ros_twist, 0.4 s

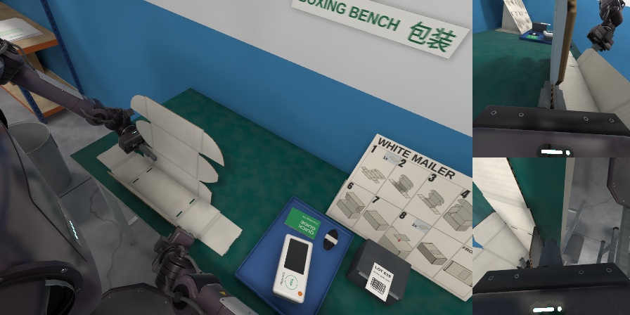R 296 31 31, 28 64 -71, -85 -18 -50, 0. L 409 309 56, 18 -95 -24, -98 -20 6, 3. Base. Camera 174 -284 732, 50 46 -74, 74 -66 9

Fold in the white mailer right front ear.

right_twist: {linear: {x: 0.001, y: -0.003, z: -0.003}, angular: {x: 0.00, y: 0.00, z: 0.00}}
right_gripper: {position: 0.000}
left_twist: {linear: {x: 0.001, y: 0.000, z: 0.000}, angular: {x: 0.00, y: 0.00, z: 0.00}}
left_gripper: {position: 0.003}
cmd_vel: {linear: {x: 0.000, y: 0.000}, angular: {z: 0.000}}
